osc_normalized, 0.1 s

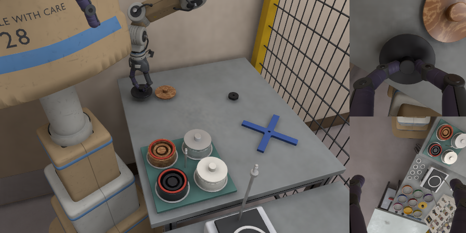R 281 -35 573, 0 0 -100, 0 100 0, 126, tips 0 -74 146, 0 74 147. L -134 345 50, 0 0 -100, 95 30 0, 17, tips 0 16 146, 0 -18 146. Base. Camera 660 -111 740, -57 45 -69, 63 78 -1

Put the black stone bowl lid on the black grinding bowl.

[0.000, 0.000, 0.000, 0.000, 0.000, 0.000, -1.00, 0.000, 0.000, 0.000, 0.000, 0.000, 0.000, 0.058, -0.004, 0.029, 0.000, 0.000, 0.000, 0.96, 0.000, 0.000, 0.000, 0.000, 0.000, 0.000, 0.000, 0.000, 0.000]
